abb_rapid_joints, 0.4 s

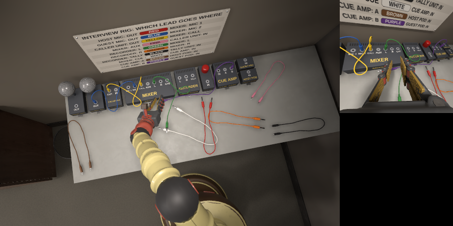R joints -43 25 20 106 -98 38 -61, 627 318 142, 75 -14 -64, 7 -95 29, 26. Torso joints 197. Base. Camera 327 219 1294, 21 3 -98, 11 -99 -1
MoveAbsJ [-42.5,24.9,19.5,105.9,-98.1,38.3,-61.4], vmax, fine, tool0;
g_MoveTo 26.3;
Set_torso [196.7];
Set_base [0.0,0.0,0.0];

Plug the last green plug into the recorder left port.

MoveAbsJ [-39.4,24.2,9.2,112.0,-62.6,29.1,-96.1], vmax, fine, tool0;
Set_base [0.0,0.1,0.0];
